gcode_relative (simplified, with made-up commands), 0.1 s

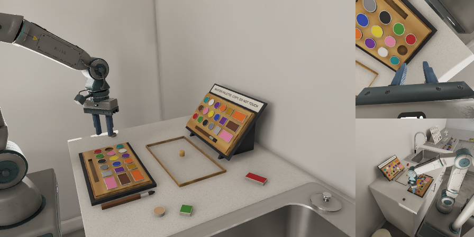R 363 88 67, 0 -1 -100, -71 71 -1, 38. Base. Camera 248 -815 447, 38 85 -36, 91 -42 -4

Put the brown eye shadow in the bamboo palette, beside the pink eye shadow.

G91 G1 X8.1 Y18.8 Z-1.8 A0.4 B-0.1 C-0.1 S37.9
